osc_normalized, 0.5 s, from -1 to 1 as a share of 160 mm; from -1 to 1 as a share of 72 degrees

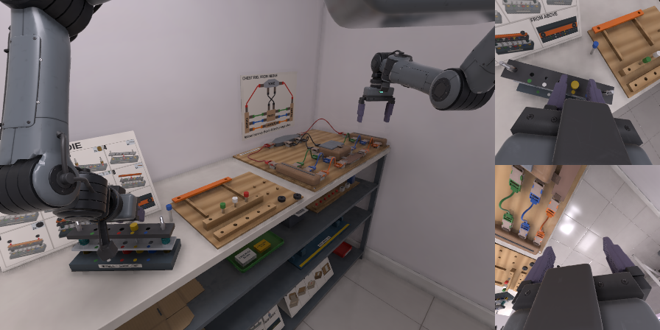R 590 -188 258, 0 0 -100, 0 -100 0, 94. L 61 571 143, 70 14 -70, 17 -98 -2, 39. Base. Camera -407 239 490, 91 8 -40, 8 -100 -2

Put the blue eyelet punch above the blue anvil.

[0.000, 0.000, 0.000, 0.000, 0.000, 0.000, -1.00, 0.235, -0.042, 0.070, 0.024, 0.144, -0.158, 0.23, 0.000, 0.000, 0.000]
